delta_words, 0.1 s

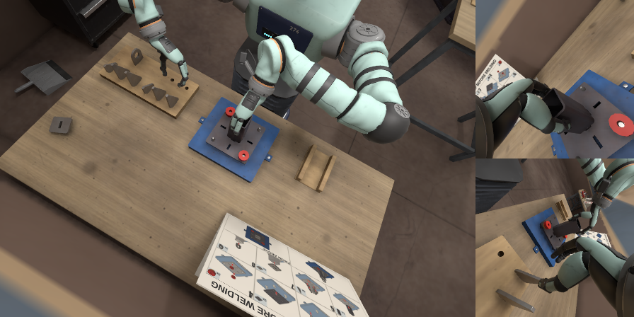R -126 555 421, -15 95 -27, 87 -1 -49, 44, tips 13 11 104, 18 68 105, 3 68 105. L 75 560 289, 0 100 0, 49 0 87, 44, tips 13 -11 105, 17 -67 105, 3 -68 105. Base. Camera 690, 11 95 30, 99 -12 0

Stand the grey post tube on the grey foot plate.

R right 0 tipaway 0 open 1t500500500i500501500m500500500 L right 1 down 1 close 15t503470493i500519496m500509498 B500500500
